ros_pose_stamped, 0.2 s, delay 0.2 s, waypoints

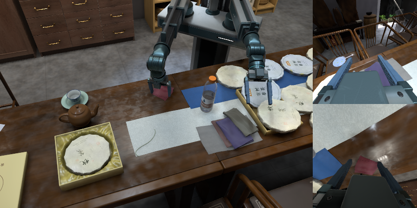R 655 -16 70, -25 -4 -97, 20 -98 -2, 80. L 630 434 196, 82 37 -44, 41 -91 0, 80. Camera 1500 399 982, -61 -32 -73, -46 89 0
right_pose: {position: {x: 0.6547, y: -0.0163, z: 0.0699}, orientation: {x: 0.986, y: 0.100, z: -0.130, w: 0.005}}
right_gripper: {position: 0.0797}
left_pose: {position: {x: 0.6299, y: 0.4337, z: 0.1963}, orientation: {x: -0.828, y: -0.179, z: -0.519, w: 0.112}}
left_gripper: {position: 0.0800}

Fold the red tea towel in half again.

right_pose: {position: {x: 0.6472, y: -0.0144, z: 0.0691}, orientation: {x: 0.977, y: 0.177, z: -0.117, w: 0.012}}
left_pose: {position: {x: 0.6295, y: 0.4333, z: 0.1968}, orientation: {x: -0.829, y: -0.179, z: -0.519, w: 0.112}}
